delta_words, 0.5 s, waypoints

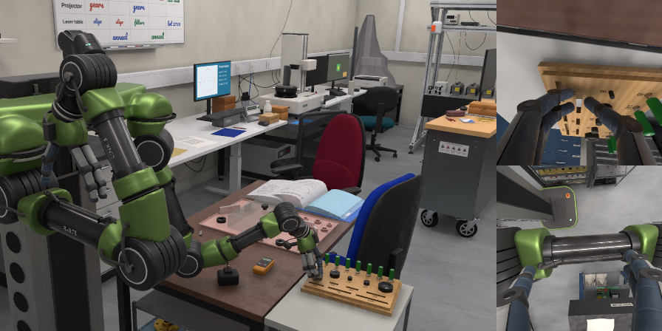R -343 325 882, 0 100 0, 88 0 -48, 126, tips 0 -75 146, 12 74 147, -12 74 147. L 257 796 1391, 37 90 -22, 49 2 87, 14, tips 0 16 145, 12 -17 147, -12 -14 147. Base. Camera 1586, 1 29 96, 100 -3 0

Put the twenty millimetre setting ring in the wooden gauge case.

R right 0 tipaway 0 L left 20 up 68 away 65 tipaway 1 ccw 2 tipleft 3 open 6t500505500i500497499m500494500 B500500500
